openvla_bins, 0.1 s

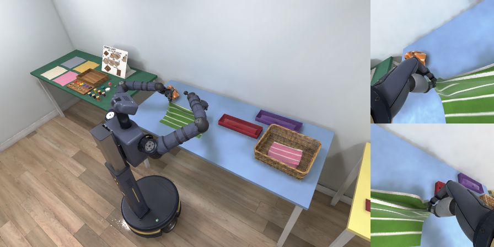R 127 -97 1789, 2 72 69, 79 -43 43, 0, tips 14 38 125, 17 52 126, 7 44 67, -10 42 59, -21 41 54. L -126 -197 1954, 13 77 63, -36 62 -69, 0, tips 10 -42 124, 17 -52 126, 7 -45 62, -10 -43 56, -22 -42 51. Base. Camera 1336, -10 -72 -69

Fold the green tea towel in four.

134 127 137 128 129 128 0 127 129 128 128 128 128 128 128 128 128 128 128 128 128 128 133 127 136 128 126 126 0 128 128 128 128 128 128 128 128 128 128 128 128 128 128 128 128 128 128
